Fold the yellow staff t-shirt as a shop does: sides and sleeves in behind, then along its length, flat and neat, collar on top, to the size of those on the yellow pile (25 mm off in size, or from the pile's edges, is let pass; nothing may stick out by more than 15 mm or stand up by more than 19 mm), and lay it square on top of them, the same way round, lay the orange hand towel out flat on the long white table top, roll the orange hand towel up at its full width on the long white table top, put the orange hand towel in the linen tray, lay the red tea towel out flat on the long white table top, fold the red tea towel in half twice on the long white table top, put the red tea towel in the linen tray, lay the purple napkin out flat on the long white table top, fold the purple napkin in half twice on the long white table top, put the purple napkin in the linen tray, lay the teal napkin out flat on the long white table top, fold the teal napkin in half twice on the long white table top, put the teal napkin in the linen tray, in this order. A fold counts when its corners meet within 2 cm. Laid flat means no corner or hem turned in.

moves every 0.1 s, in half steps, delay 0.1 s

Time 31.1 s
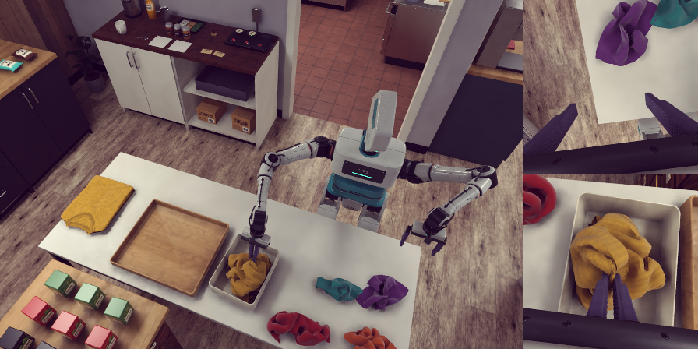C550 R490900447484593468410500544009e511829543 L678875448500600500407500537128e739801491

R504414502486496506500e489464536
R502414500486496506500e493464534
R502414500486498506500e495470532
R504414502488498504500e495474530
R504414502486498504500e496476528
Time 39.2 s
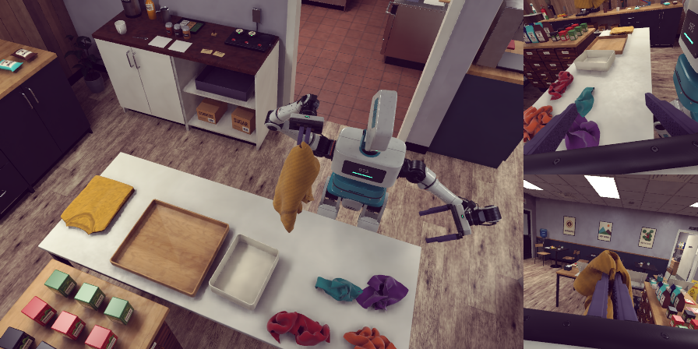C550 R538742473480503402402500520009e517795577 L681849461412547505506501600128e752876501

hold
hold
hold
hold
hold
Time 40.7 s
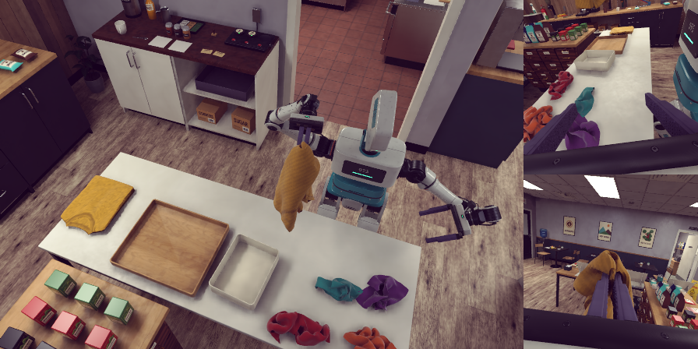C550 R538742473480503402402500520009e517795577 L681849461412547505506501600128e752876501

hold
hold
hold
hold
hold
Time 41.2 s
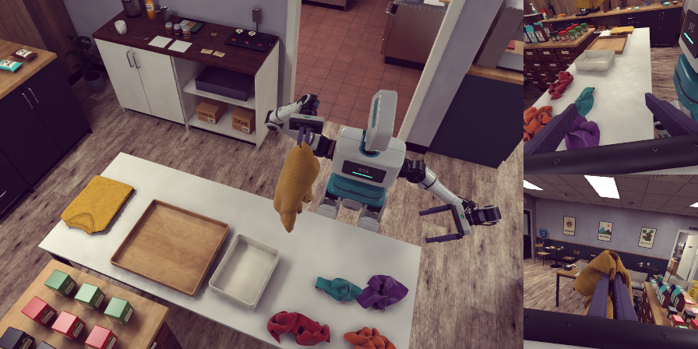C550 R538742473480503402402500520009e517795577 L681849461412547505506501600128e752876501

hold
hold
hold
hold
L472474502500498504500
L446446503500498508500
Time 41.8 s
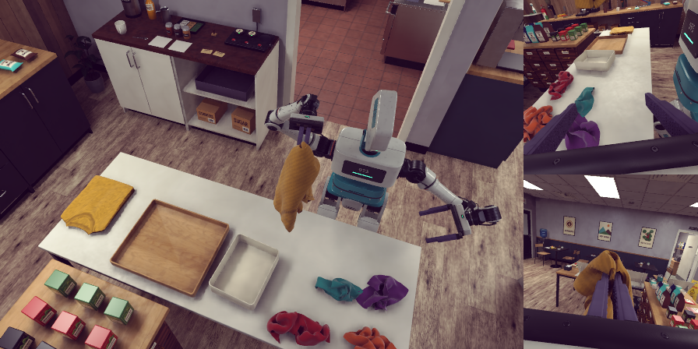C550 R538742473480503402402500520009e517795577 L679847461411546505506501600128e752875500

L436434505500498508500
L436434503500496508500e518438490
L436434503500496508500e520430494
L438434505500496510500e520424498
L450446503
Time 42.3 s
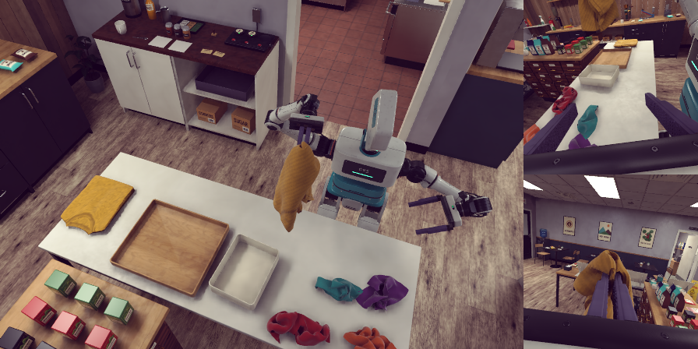C550 R538742473480503402402500520009e517795577 L661829462408540503503501600128e757856497

L464460503500498506500
L472466500498498508500e504464502
L472468498500498508500e490492478
L462460499500498506500e463520441
L448448501500496508500e443528417
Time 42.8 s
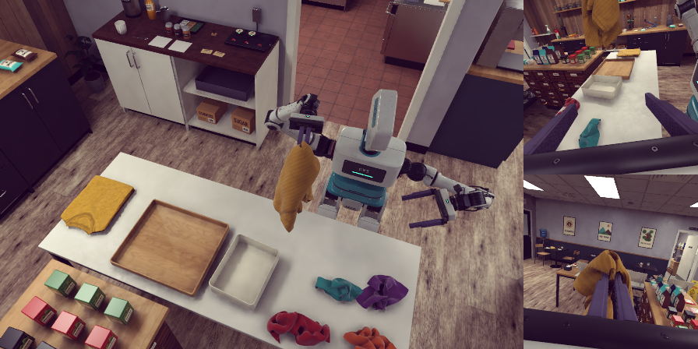C550 R538742473480503402402500520009e517795577 L652819463406535501502501600128e756849493

L438438503500496508500e437506419
L438434503500496508500
L438430503498496510500
L438434503500496510500
L438434503500498510500
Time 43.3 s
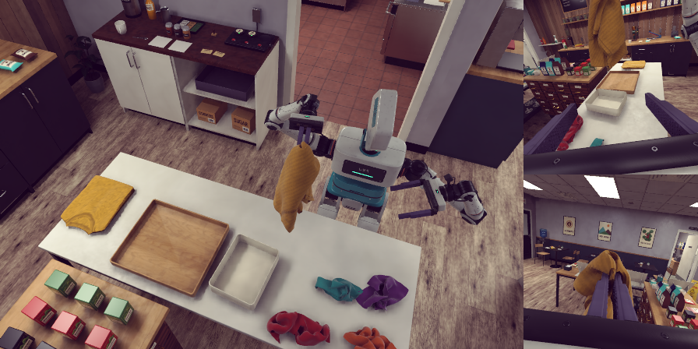C550 R538742473480503402402500520009e517795577 L635802464404529498498500600128e738845473

L440434503498498510500
L438434503500496510500
L436436503500496510500
L450450503
L478476502500498504500
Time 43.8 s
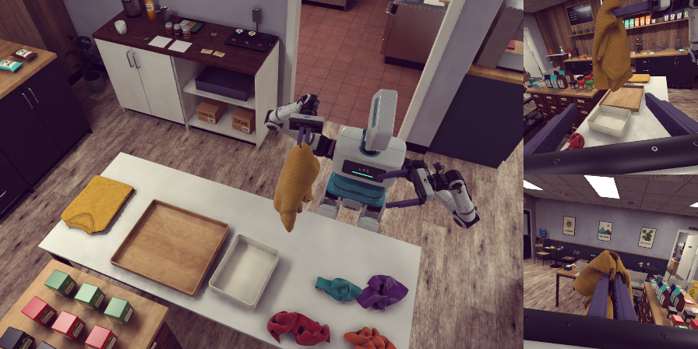C550 R538742473480503402402500520009e517795577 L618785464403522496496500600128e722834464

hold
hold
hold
hold
hold
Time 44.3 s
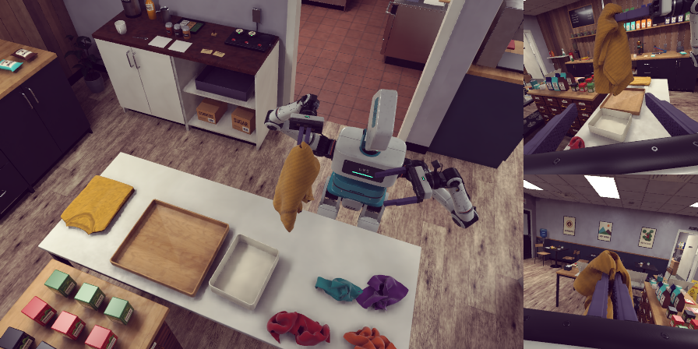C550 R538742473480503402402500520009e517795577 L618784465402521496495500600128e722834464

hold
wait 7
L494502500500500500491
L470520497500504504500
L444538495500508506482
R500500498 L432544495500510506500e470532487
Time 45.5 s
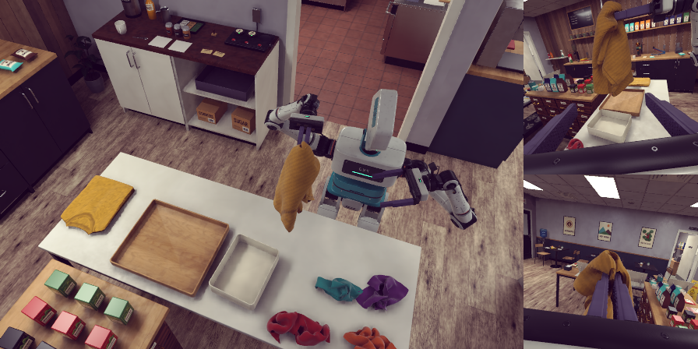C550 R538742473480503402402500520009e517795577 L611789464402519498498500600120e719838463

L430544495500510506480e472532488
L432544495500508508500e466536489
L432544495500508508491e460538489
L432546495500508506500
L434546495500508506491
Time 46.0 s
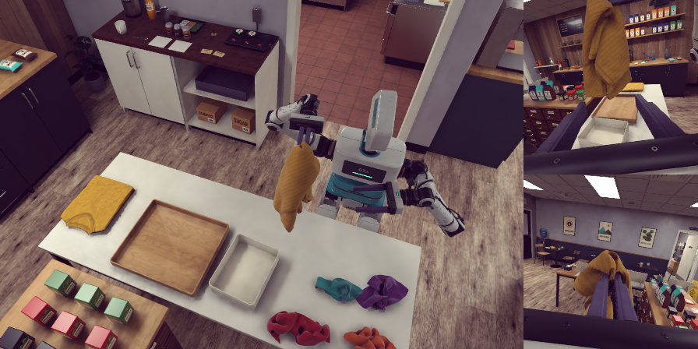C550 R538742473480503402402500520009e517795577 L592801463401513507507500600091e709847460

L434546495500508506500
L434544493502510508491
L434546495502510508500
L434546495500508506491
L434544495500508506500
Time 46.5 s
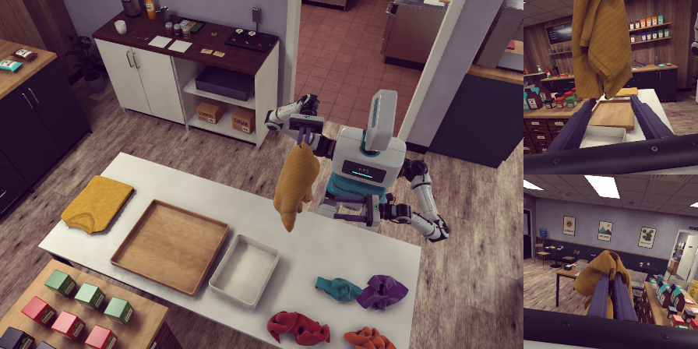C550 R538742473480503402402500520009e517795577 L574814461402506516516500599064e695859459

L438542495500508506500
L462526497
hold
hold
hold
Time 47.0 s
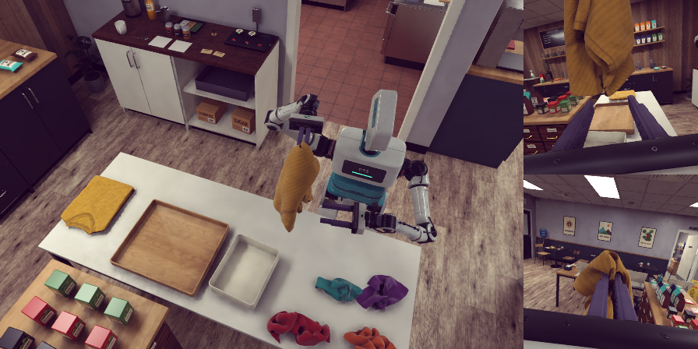C550 R538742473480503402402500520009e517795577 L565819461402503520520500598064e687863460

hold
hold
hold
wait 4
R500500500500488500500 L496506502500504502497
R500500498500478500500 L492510504502508504504
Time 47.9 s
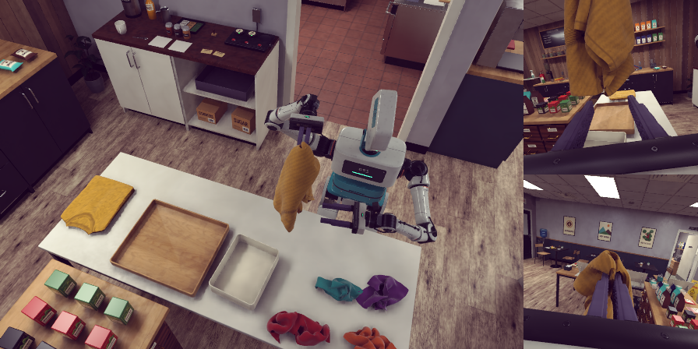C550 R538742473481503402402499519009e517796577 L565819461402503520520501598064e687864461

R498500498500474500500 L488514504502510504500
R500498498498472500500 L490512504500508502490
R502498500498472500500 L492512506500508502500
R500500500500472500500 L492514504502510504500
R500500500500472500500 L492514504502510504500
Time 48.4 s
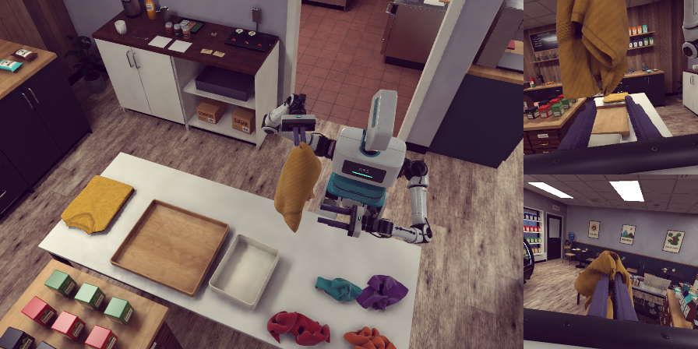C550 R538742473506503400400500494009e512802576 L563823462404500528528500596054e682868462

R500498500498474500500 L492512504500508502495
R500498502498474500500 L492512504500508502500
R500498502498472500500 L492514506502510504497
R500500500500472500500 L492514504502510504500
R502500500500476500500 L492512502500508502500
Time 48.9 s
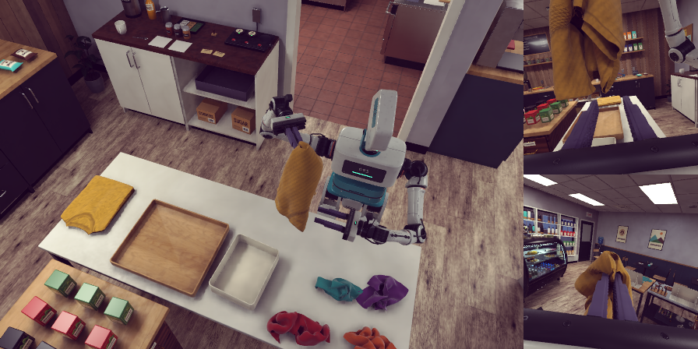C550 R538742473531503405405500469009e511806571 L561827463407497537537500593046e677871464

R502498502498486500500 L496508502
hold
L500500500500500500500
hold
R500500500500498498500
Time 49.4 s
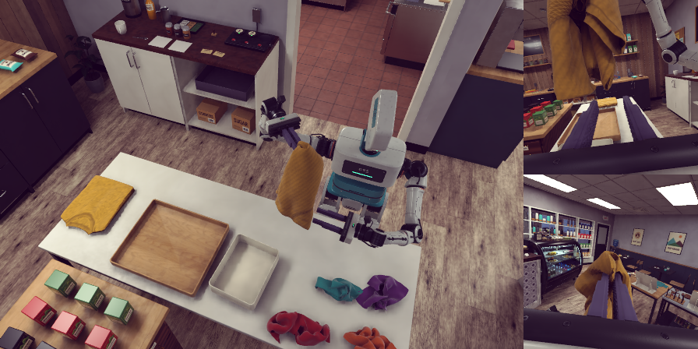C550 R538742473539503408408499461009e511807570 L560828463408496540540500592046e676872465

hold
R500500500500500500500
hold
hold
hold
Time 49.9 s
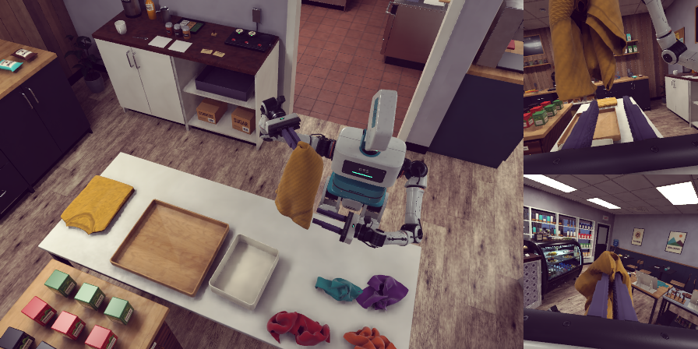C550 R538742473539503408408500461009e511807569 L560828463408496540540500592046e676872465

hold
hold
hold
hold
hold
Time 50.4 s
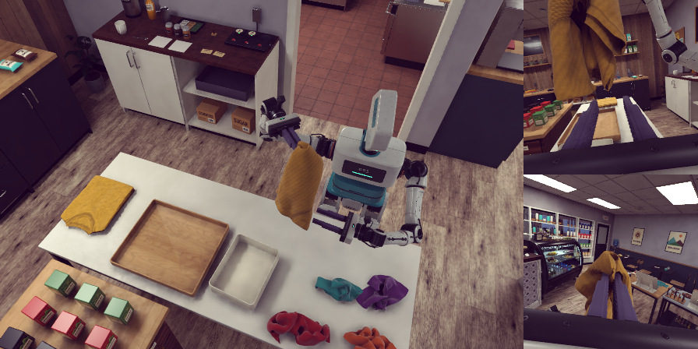C550 R538742473539503408408500461009e511807569 L560828463408496540540500592046e676872465

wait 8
L462498519e478490500
L425498535e450482505
R498498502 L409496544
L417494539
L442484525
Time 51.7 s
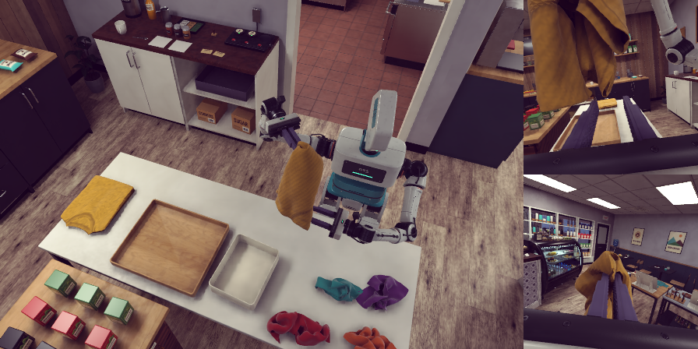C550 R538742473539503408408500461009e511806569 L544828471409496540540500592046e663868467

L470472510
L482466506
L484466506
L482466508
L484470506
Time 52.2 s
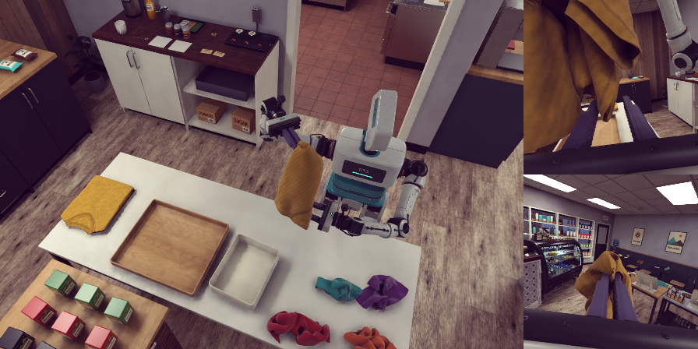C550 R538742473539503408408500461009e511806569 L536820474408496540540500592046e657861468

L490480504
hold
hold
hold
hold
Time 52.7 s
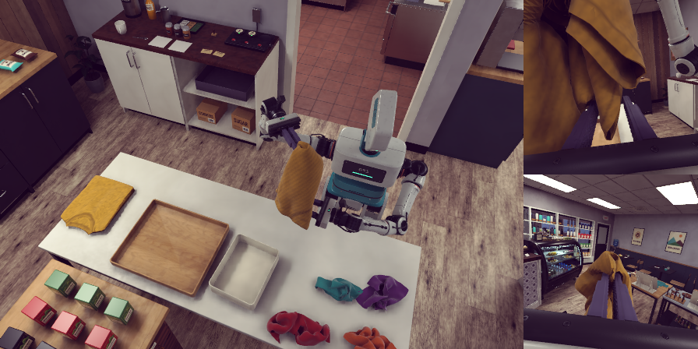C550 R538742473539503408408500461009e511806569 L535816475408496540540500592046e655858468

hold
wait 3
L500500500500500500484
hold
hold
hold
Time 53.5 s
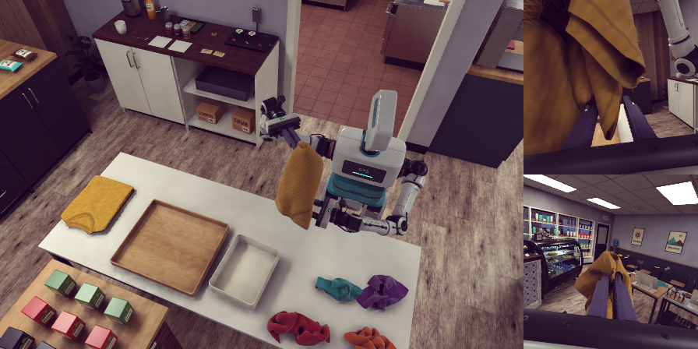C550 R538742473539503408408500461009e511806569 L535817474408496540540500592032e655859468

hold
hold
L500500500500500500490
L500500500500500500490
L502500500500500500494
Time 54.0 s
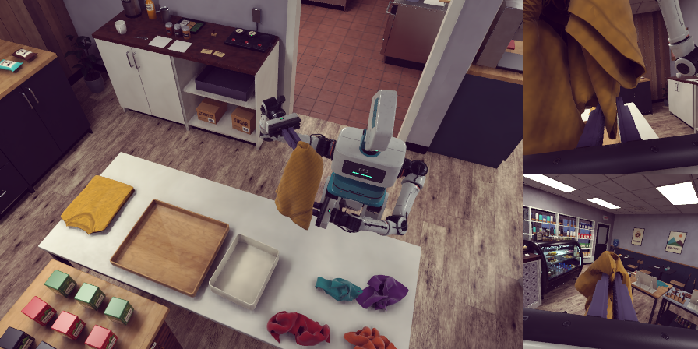C550 R538742473539503408408500461009e511806569 L535817474408496540540500592020e655859468

hold
L500500500
hold
L500500500500500500493
L500498500500500500493
L500498500500500500495
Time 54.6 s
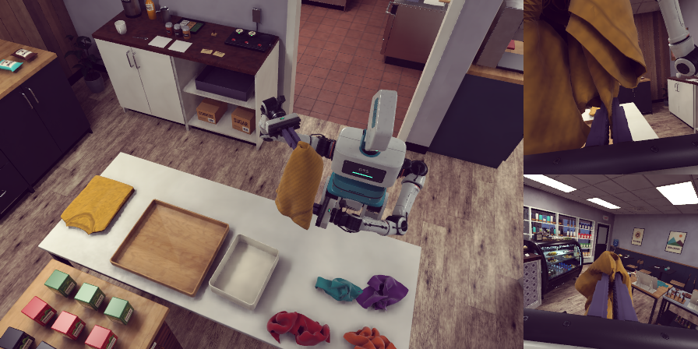C550 R538742473539503408408500461009e511806569 L535817474408496540540500592005e655859468

L500500500
hold
hold
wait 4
R494508504502502500500 L526480494500496498500
R490518506504504502500 L554460487500490494500e553476469
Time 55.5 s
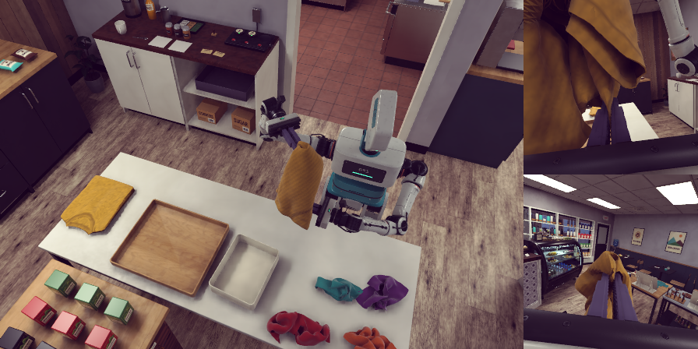C550 R537743474538503408408500462009e511807570 L537815474408497538538500592003e657858467

R490520508504504502500e494506518 L566450485498490494500e563464467
R488520508504504502500 L564452485498490494500
R486518508504504502500 L560452485500490494500
R486520508504504502500 L560454487500490494500
R488520508504504500500 L564452485498490494500
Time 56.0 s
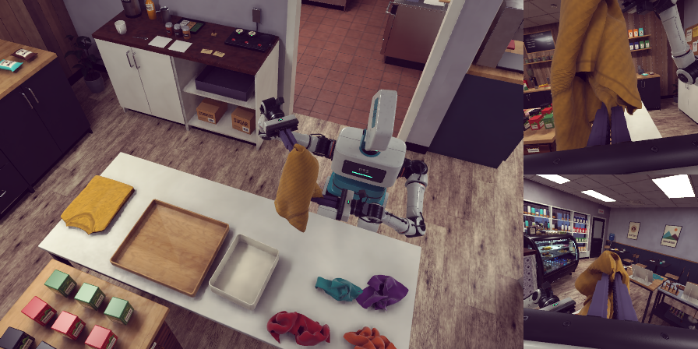C550 R534748476534508406406500466009e509809574 L554802470404503528528499596003e673849460

R488520508504504500500 L564450487498490494500
R486520508504504502500 L562452487498490494500
R488520508504504502500 L562454485498490494500
R488520506504506502500 L562454485500488494500
R486518508504506502500 L564454485500488494500e550456501
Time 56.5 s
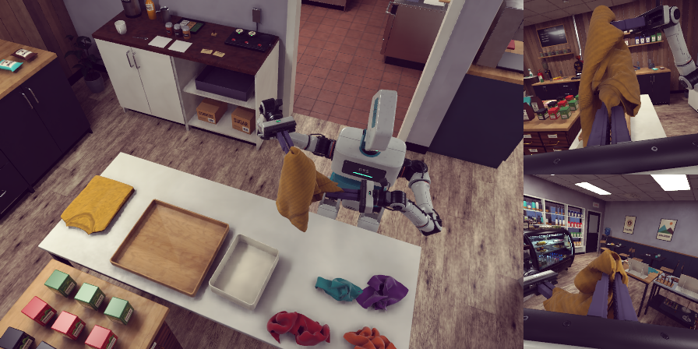C550 R531754478529512405404500470009e508812577 L571789466402509518518499598003e686838458

R486518510504504502500 L564452485498490494500
R486520508502504502500 L564452485498490494500
R486520508502506502500 L564452485500490494500
R486520508504506502500e496506520 L564454483500488494500
R486518508504506502500 L564452483498488494500
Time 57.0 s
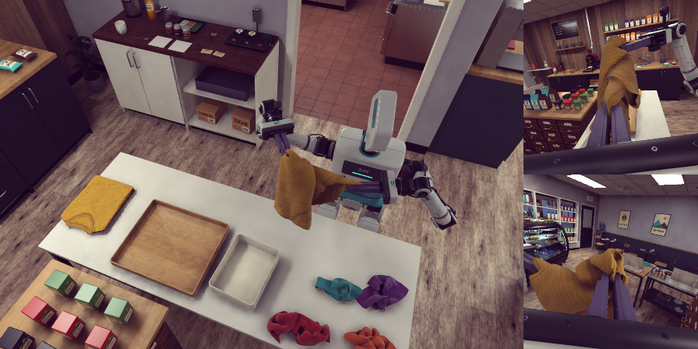C550 R527759480525515404403500475009e507814581 L589776461401515508508500600003e697827460

R486518508504504502500 L560454485498490494500
R488512506 L538472489
L514490496500498500500
L504498496
R492500502500504502500
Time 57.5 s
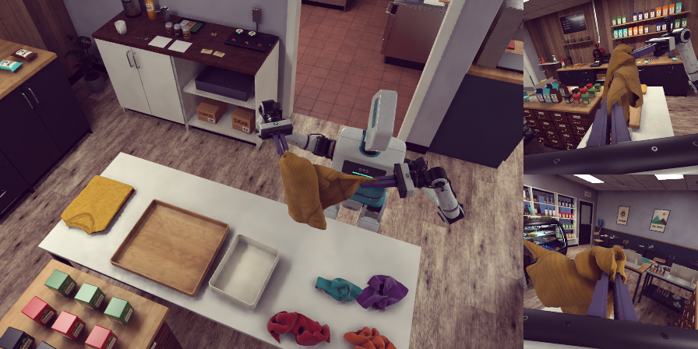C550 R526762481524517404403501475010e506815582 L596770460402518503503500600003e701821461

R492500502
hold
hold
hold
hold
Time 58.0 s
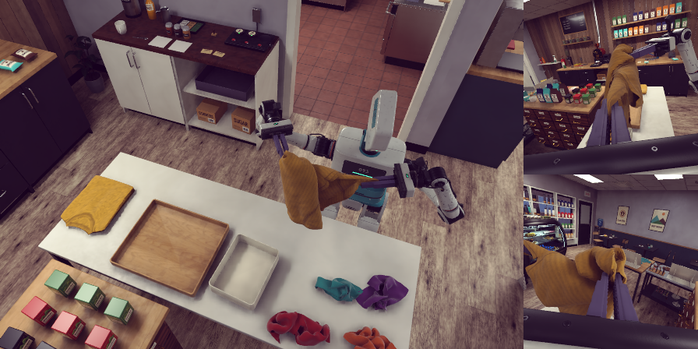C550 R526762481524517404403500476010e506815582 L596770460402518503503500600003e701821461

hold
hold
hold
hold
hold
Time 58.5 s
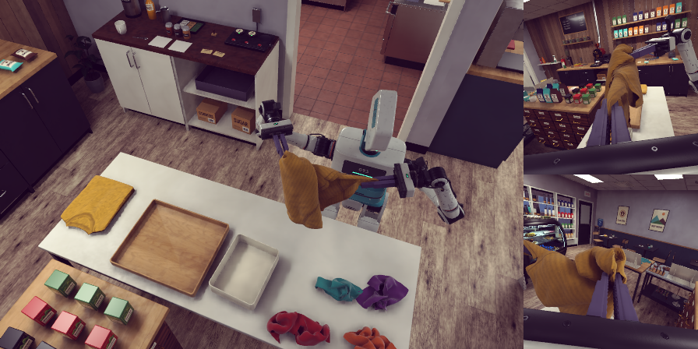C550 R526762481524517404403500476010e506815582 L596770460402518503503500600003e701821461

hold
hold
hold
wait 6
R492500502500504500514 L498488500
R492500502500504500533 L492478502
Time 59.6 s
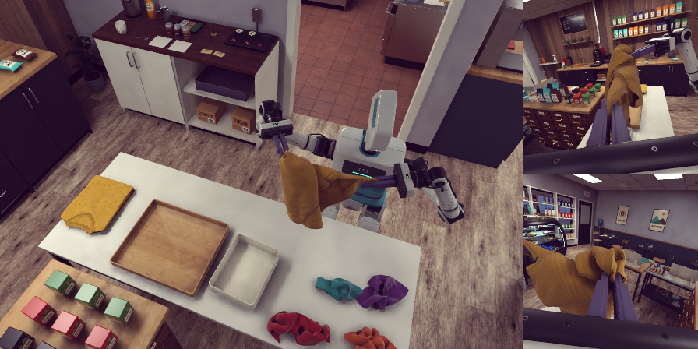C550 R526762481524517404403501476010e506816582 L596769460402518503503500600003e700820461

R492500502500502502500 L490476504
R496498502500502502540 L488476504
R502498500500500502524 L484478506
R500502504 L488476504500498502500
R488508526506500502500 L512464498500492502500
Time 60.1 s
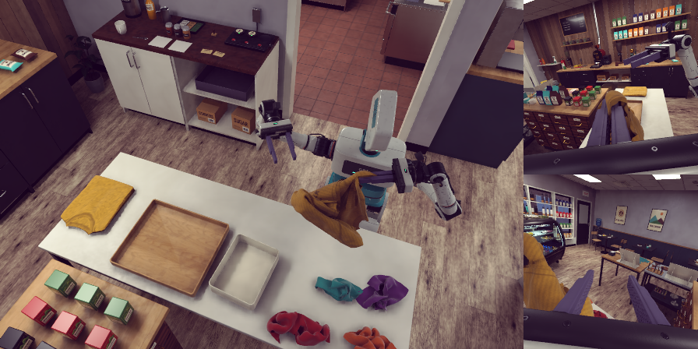C550 R525762481523517404403500477064e506816583 L593762461402518502502500600003e696815463

R477514552510500502500 L538450491500486502500
R469512575510500502500 L556434491498482504500
R473516572510500504500 L552446491498482504500e532466519
R471514570510500504500 L552446487500482504500
R471516568512500502500 L554446489500482504500
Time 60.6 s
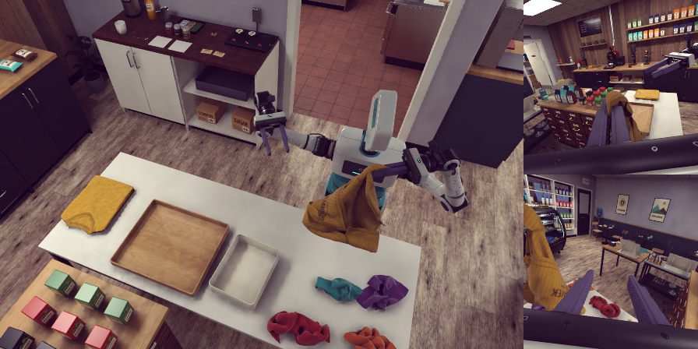C550 R518766498522527406403500477064e506818589 L605749457402516488488500599003e702806468

R473516566512500502500 L550448489500482504500
R477522558512500502504 L550452485500482502500
R499540532510500502500 L560468485500484502500
R522562502508500502507 L568488487500486502500
R534570485506500502500 L574498483500486500500
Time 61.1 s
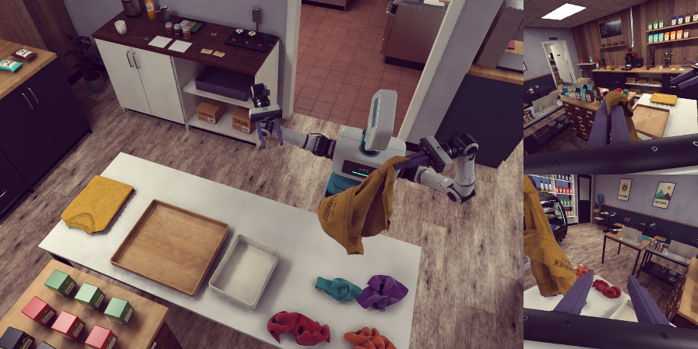C550 R516776510521535409403500477070e505823594 L620739454405513473473500596003e709800473

R534572485506500502505 L574498483500486500500
R534572489506500502500 L572496487500488500500e542502515
R536572489506498502503 L572496487500488500500
R536570487506498500500 L574496483500486500500
R532570485506500500504 L574496483500486500500
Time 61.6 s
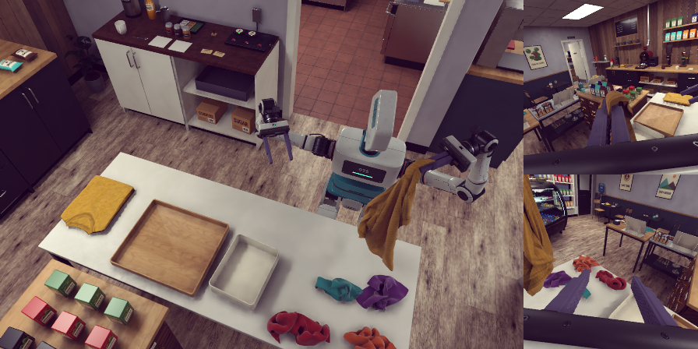C550 R525796506521540411403500477078e505834601 L641738450409514461461500592003e720802476

R532572487506500502500 L572494485500486500500
R534572487506498502504 L572494487500486500500
R532572487 L574496485500486500500
R532572487506498500503 L574496485500486500500
R534570487506500502500 L574496487500488500500
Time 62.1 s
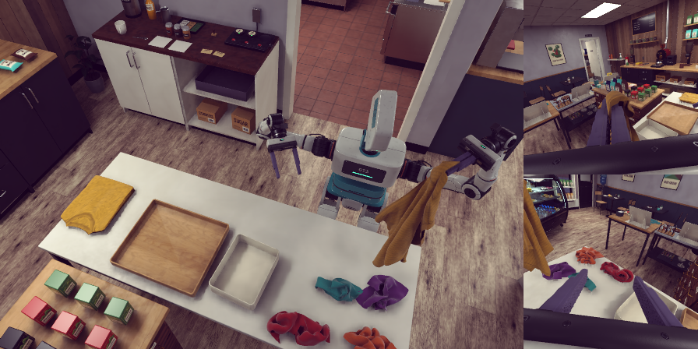C550 R534816502521544413403500477089e507842608 L661737445414514450450500586003e727802480

R532564489504500502500e504520512 L568496487500488500500e526498520
R520540494 L542498491500492500500
hold
R498502500502500500500
hold
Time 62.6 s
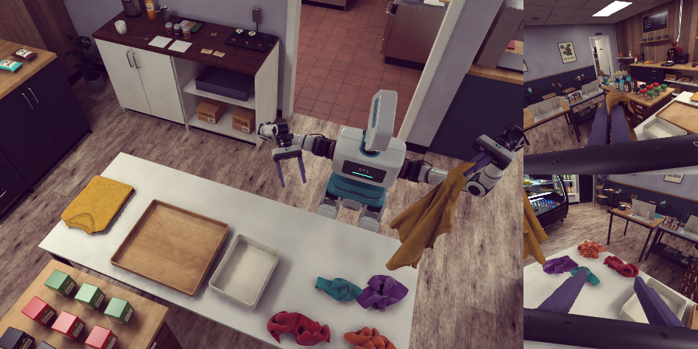C550 R539825500520546414403500477089e508845610 L670737444417514446445500584003e731802482

hold
hold
hold
hold
hold
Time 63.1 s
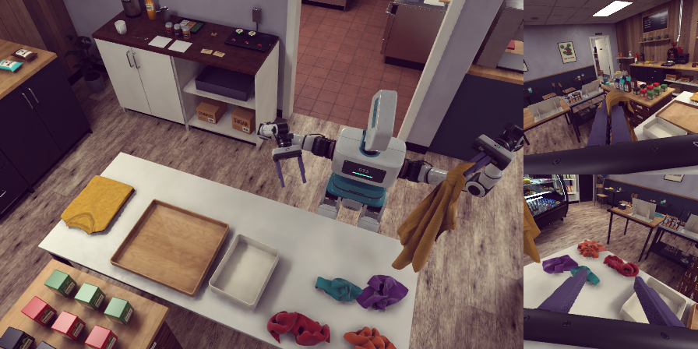C550 R539825500520547414403500477089e507845610 L670737444417514446445500584003e731802482

hold
hold
hold
hold
hold
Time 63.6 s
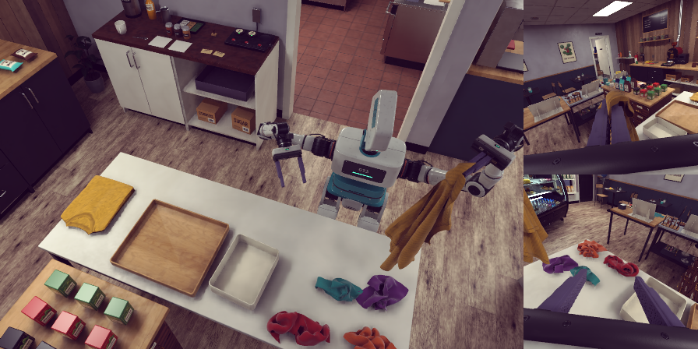C550 R539825500520547414403500477089e507845610 L670737444417514446445500584003e730802482

hold
hold
hold
hold
hold
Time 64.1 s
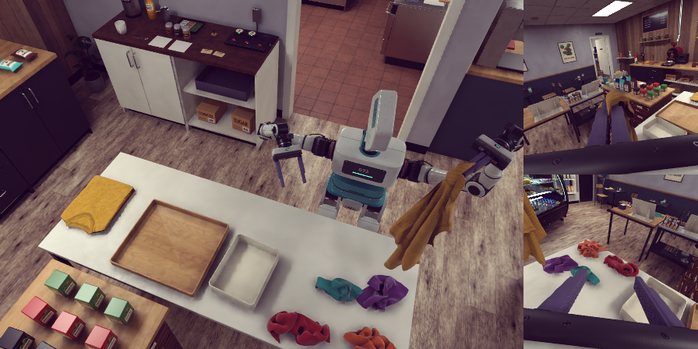C550 R539825500520547414403500477089e507845610 L670737444417514446445500584003e730802482

hold
hold
hold
hold
hold
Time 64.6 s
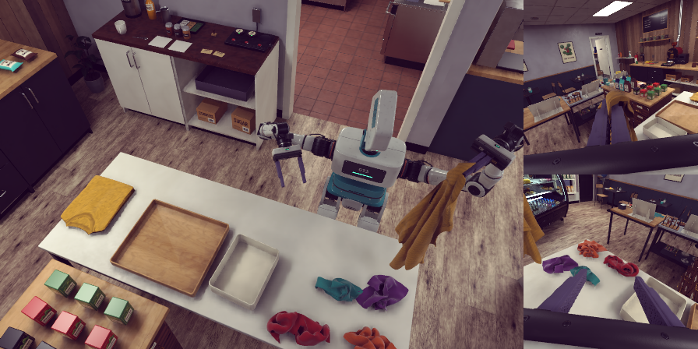C550 R539825500520547414403500477089e507845610 L670737444417514446445500584003e730802482

hold
hold
hold
hold
hold
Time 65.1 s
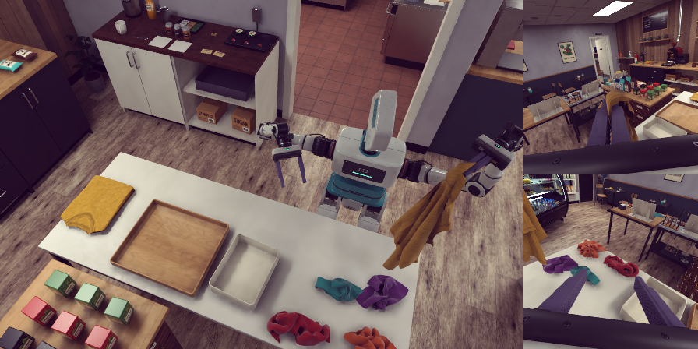C550 R539825500520547414403500477089e507845610 L670737444417514446445500584003e730802482

hold
hold
hold
hold
hold
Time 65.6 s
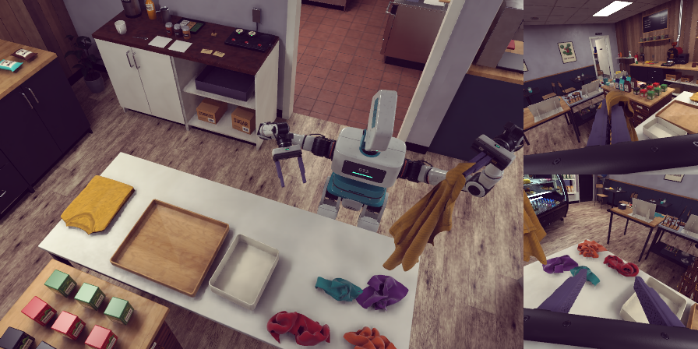C550 R539825500520547414403500477089e507845610 L670737444417514446445500584003e730802482

hold
hold
hold
hold
hold
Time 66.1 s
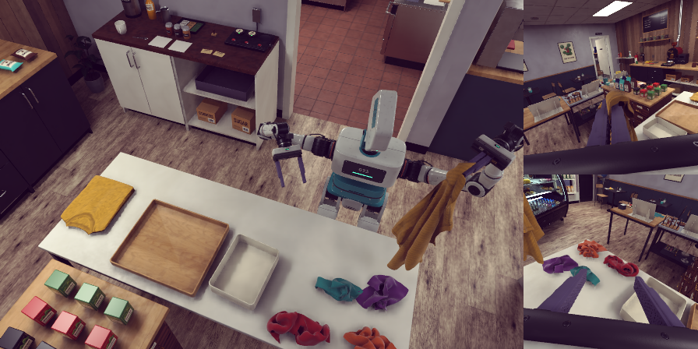C550 R539825500520547414403500477089e507845610 L670737444417514446445500584003e730802482

hold
hold
hold
hold
hold
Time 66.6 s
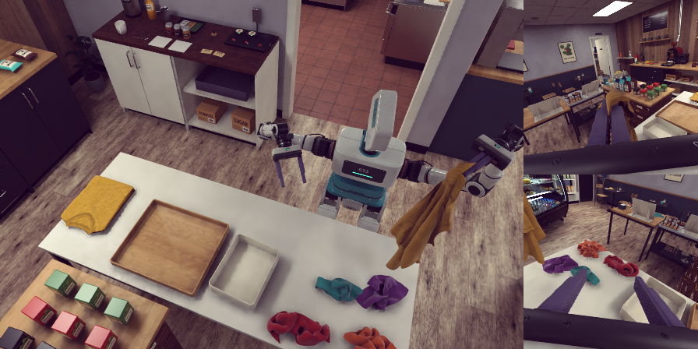C550 R539825500520547414403500477089e507845610 L670737444417514446445500584003e730802482

hold
hold
hold
hold
hold
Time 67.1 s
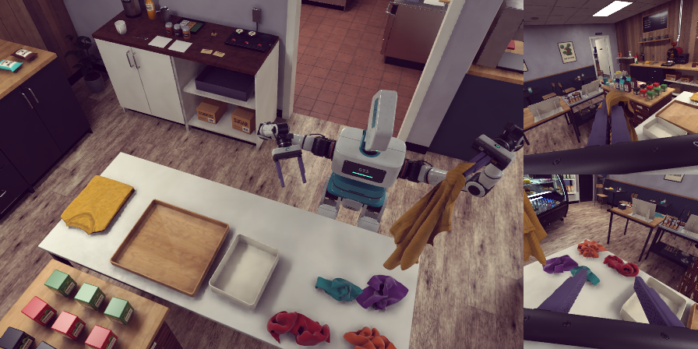C550 R539825500520547414403500477089e507845610 L670737444417514446445500584003e730802482

hold
hold
hold
hold
hold
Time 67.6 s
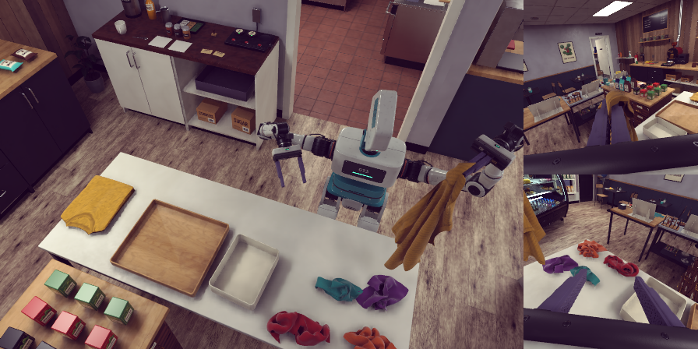C550 R539825500520547414403500477089e507845610 L670737444417514446445500584003e730802482

hold
hold
hold
hold
hold
